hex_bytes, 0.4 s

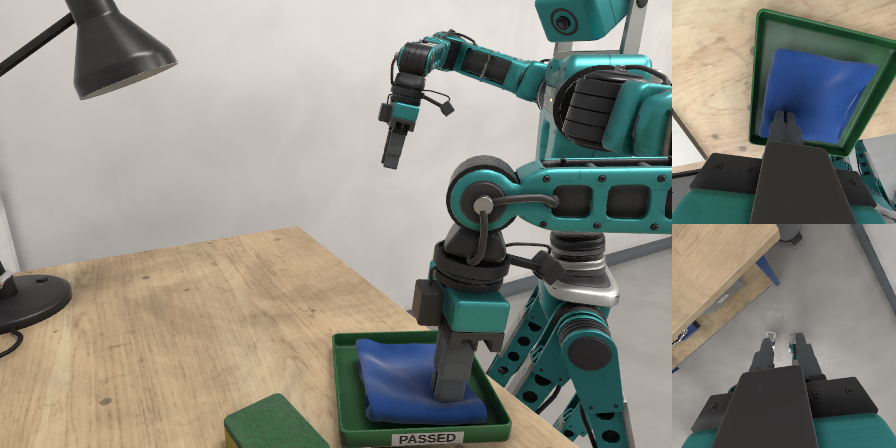R 116 201 973, -21 98 -2, -1 2 100, 34. L 118 319 397, -7 100 0, -5 0 100, 3. Camera 354, 0 33 94, 100 0 0

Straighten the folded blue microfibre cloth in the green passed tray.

800800800800800800A467ED9756D19397FB806B59
